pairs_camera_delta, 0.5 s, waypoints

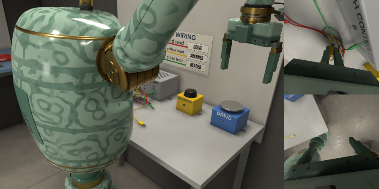R 256 -59 597, -1 91 42, 56 35 -75, 110. L -25 -32 1280, -1 91 42, 100 1 1, 14. Base. Camera 584, 1 -91 -42

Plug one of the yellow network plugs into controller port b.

R: position x=+0 y=+0 z=+0 | L: position x=+9 y=+0 z=+46 rotation rx=-0.7 ry=+39.5 rz=+18.1 grip=-14
